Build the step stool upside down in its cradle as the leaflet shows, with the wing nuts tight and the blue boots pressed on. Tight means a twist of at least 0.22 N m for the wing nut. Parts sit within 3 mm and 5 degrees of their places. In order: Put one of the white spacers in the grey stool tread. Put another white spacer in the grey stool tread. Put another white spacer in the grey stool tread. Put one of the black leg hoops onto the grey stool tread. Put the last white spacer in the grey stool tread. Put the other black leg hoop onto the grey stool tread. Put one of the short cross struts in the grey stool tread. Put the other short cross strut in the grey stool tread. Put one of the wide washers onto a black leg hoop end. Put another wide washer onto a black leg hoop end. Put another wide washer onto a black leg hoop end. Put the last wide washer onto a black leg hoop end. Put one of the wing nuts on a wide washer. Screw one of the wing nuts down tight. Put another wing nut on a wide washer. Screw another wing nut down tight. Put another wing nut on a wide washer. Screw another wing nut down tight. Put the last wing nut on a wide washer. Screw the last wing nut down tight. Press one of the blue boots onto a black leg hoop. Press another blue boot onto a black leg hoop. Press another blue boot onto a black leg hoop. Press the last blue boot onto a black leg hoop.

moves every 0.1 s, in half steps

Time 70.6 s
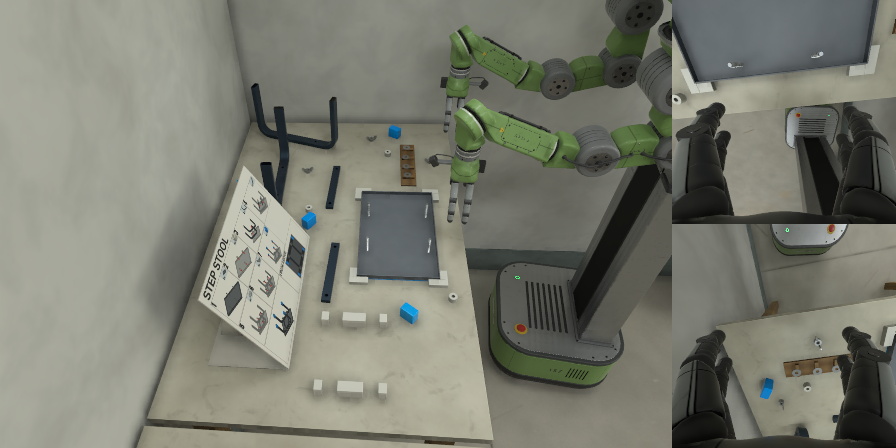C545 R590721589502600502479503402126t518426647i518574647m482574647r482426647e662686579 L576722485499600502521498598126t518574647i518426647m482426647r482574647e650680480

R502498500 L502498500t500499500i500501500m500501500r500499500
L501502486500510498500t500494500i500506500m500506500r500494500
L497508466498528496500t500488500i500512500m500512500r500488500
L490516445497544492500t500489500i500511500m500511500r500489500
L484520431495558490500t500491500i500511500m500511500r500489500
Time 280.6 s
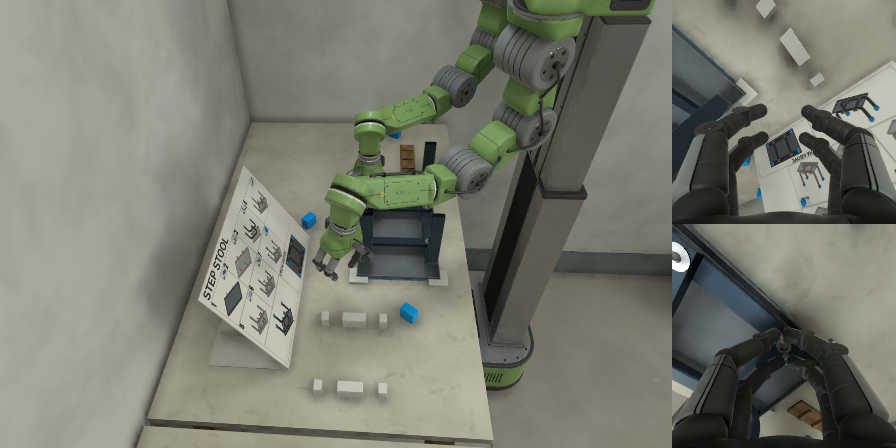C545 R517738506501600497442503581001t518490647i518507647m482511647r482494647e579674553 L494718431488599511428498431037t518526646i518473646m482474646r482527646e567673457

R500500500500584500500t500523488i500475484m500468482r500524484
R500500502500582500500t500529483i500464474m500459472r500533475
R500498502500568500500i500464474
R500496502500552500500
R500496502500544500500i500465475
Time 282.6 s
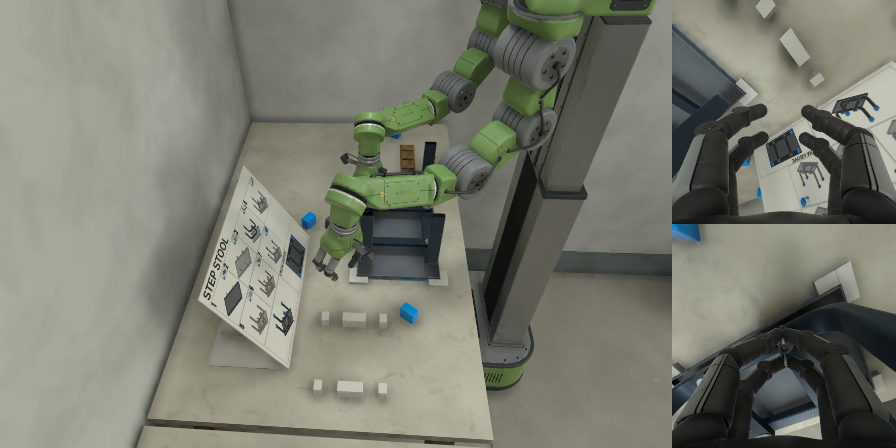C545 R516739506498600499554502584000t518493646i518505645m482508647r482496645e578678553 L494718430488599511428498431037t518526646i518473646m482474646r482527646e567673457

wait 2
Rt500521488i500473483m500469481r500525484
R500500502t500507497i500490496m500488495r500509496
Rt500499500i500501500m500501500r500499500
R500498502t500499500
R500482500t500498500i500501500m500501500r500499500
R498462500t500498499i500501499m500501499r500498499
R482452497500506500500t500495500i500505500m500505500r500494500
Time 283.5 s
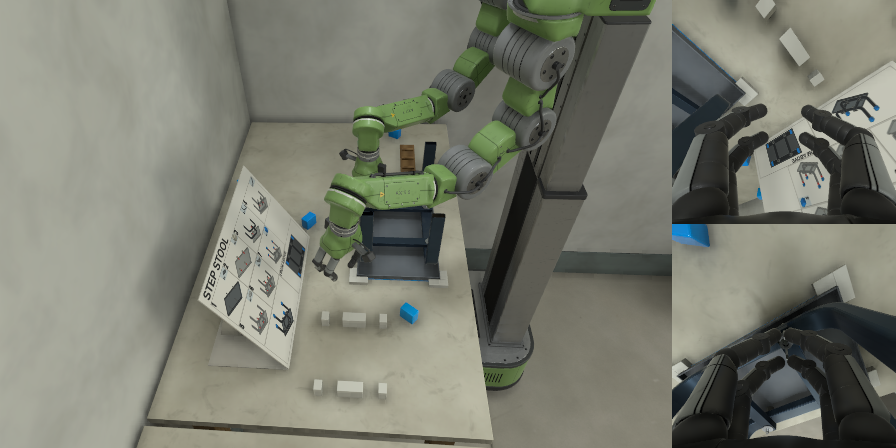C545 R515733506498600499554502584003t518489646i518508646m482511647r482493645e578677552 L494718431488599511428499431037t518526646i518473646m482474646r482527646e567673457

R464454499500512500500t500491500i500511500m500509499r500489501
R440468507500522500500m500508499r500490501
R426482522500530500500m500504500r500493501
R421496544500534500500
R425504566500538502500
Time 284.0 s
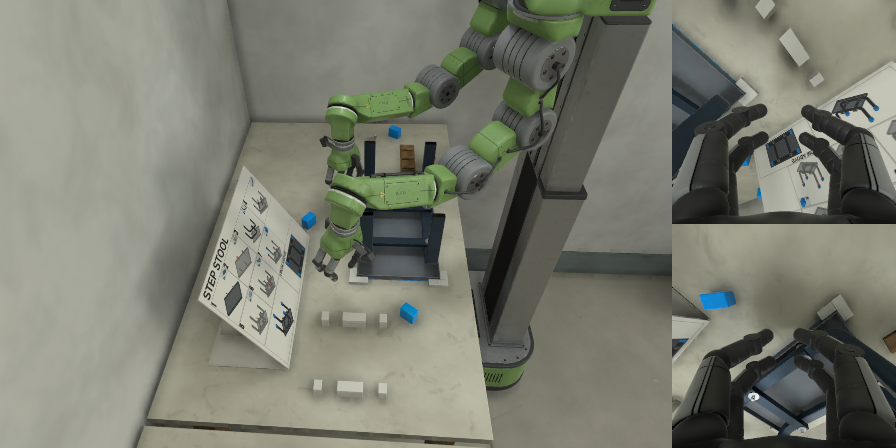C545 R497728512498600499573502568022t518481647i518519646m482519647r482482646e566671549 L494718430488599511428498431037t518526646i518473646m482474646r482527646e567673457

R441510585500538502500
R456510598500534502500
R470512603500532502500
R478512604500530502500
R480512608500528500500
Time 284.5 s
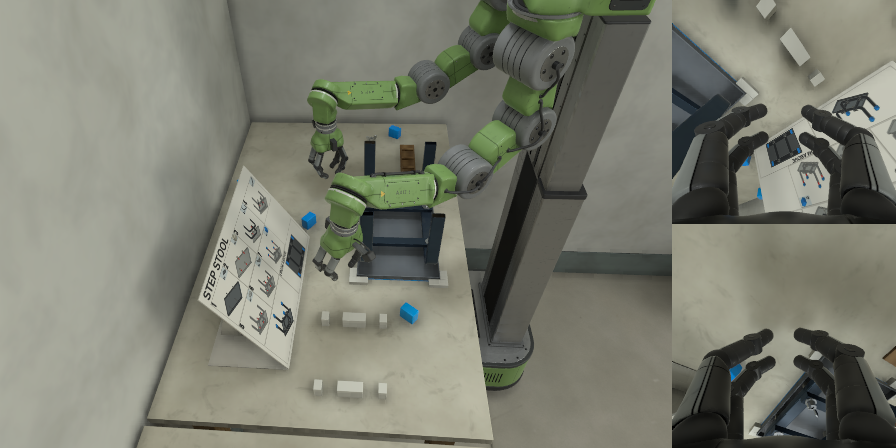C545 R486732538497600500590503543022t518481646i518519646m482519647r482481646e561673558 L494718431488599511428498431037t518526646i518473646m482474646r482527646e567673457

R477510610500528500500
R479510612500528500500
R483512612502528502500
R485514610502528502500
R486514605502528500500
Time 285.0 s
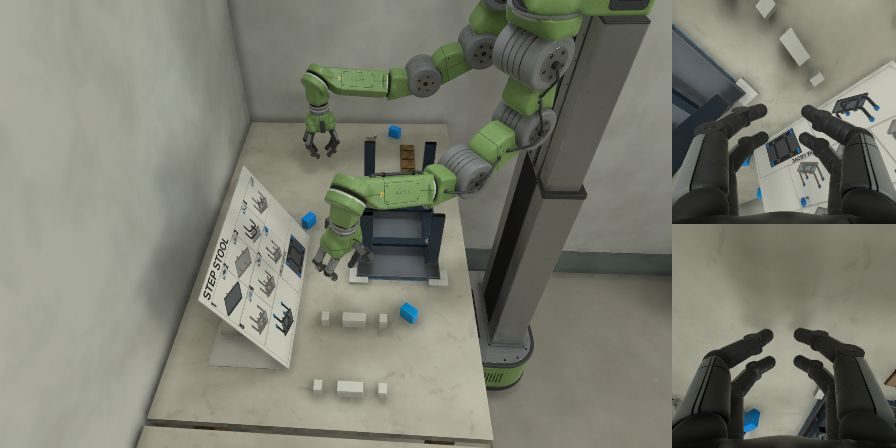C545 R480735567497600500598502518022t518481646i518519646m482519647r482481646e559674569 L494718431488599511428498431037t518526646i518473646m482474646r482527646e567673457

R486516605502528500500
R484516608502528502500
R482514606500528502500
R484510600500526502500
R486506581502520500500
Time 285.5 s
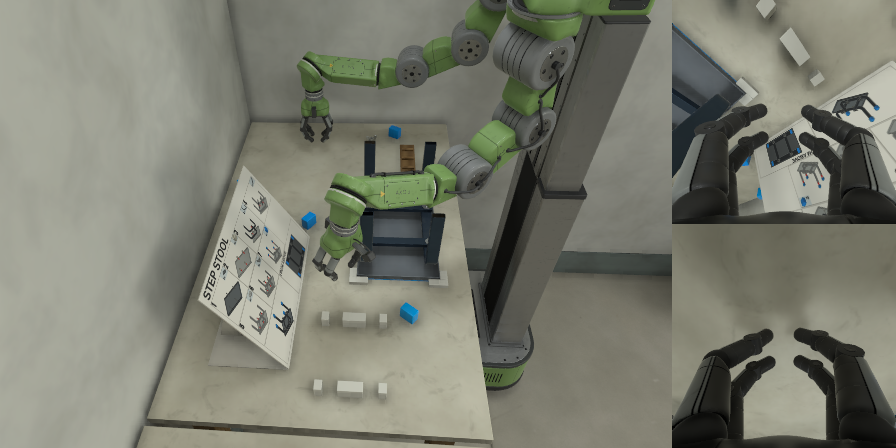C545 R475739595498600501600502493022t518481646i518519646m482519647r482481646e553672580 L494718431488599511428498431037t518526646i518473646m482474646r482527646e567673457

R490504557502514500500
R495500533502508502500
R499498516500504502500
hold
hold
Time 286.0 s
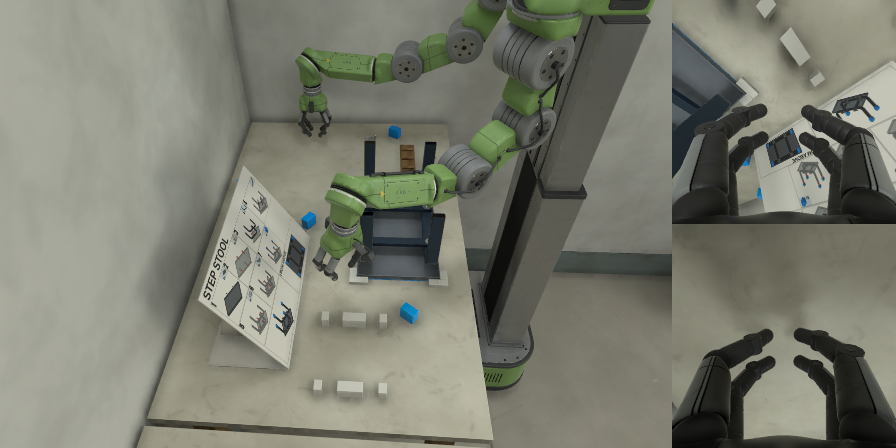C545 R474740601498600501599503488022t518481646i518519646m482519647r482481646e550670583 L494718431488599511428498431037t518526646i518473646m482474646r482527646e567673457

hold
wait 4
R504500498
hold
hold
hold
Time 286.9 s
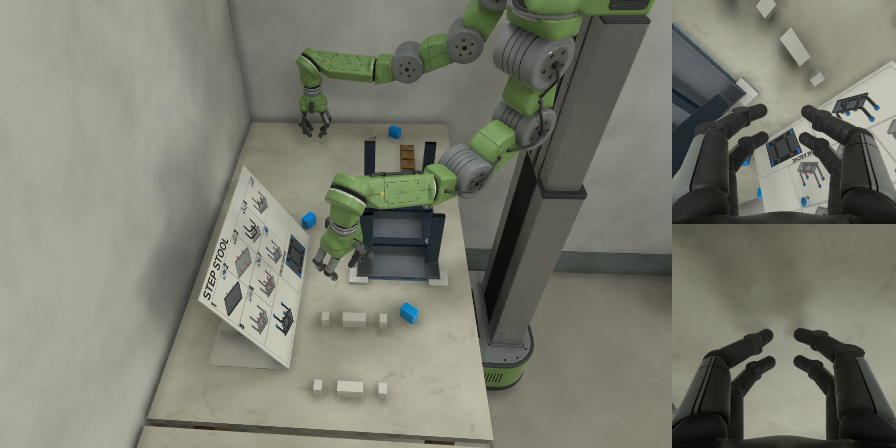C545 R474740601497600501599503488022t518481646i518519646m482519647r482481646e550670583 L494718431488599511428498431037t518526646i518473646m482474646r482527646e567673457

B502502503
B508510512
B517521524
B526532536
R493498487 B532540545
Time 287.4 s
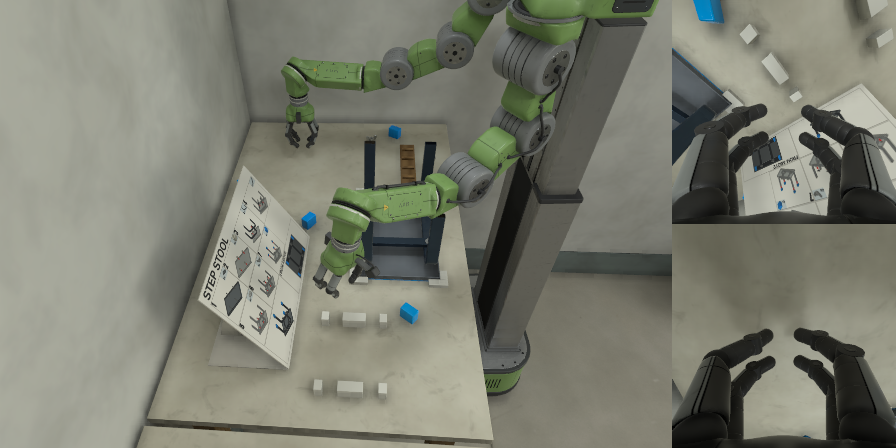C545 R460740581497600500600503496022t518481646i518519646m482519647r482481646e539670572 L494717413486599509434498425037t518526646i518473646m482474646r482527646e564673447

B536547552
B538549556
B538550556
B536547553
B531540546
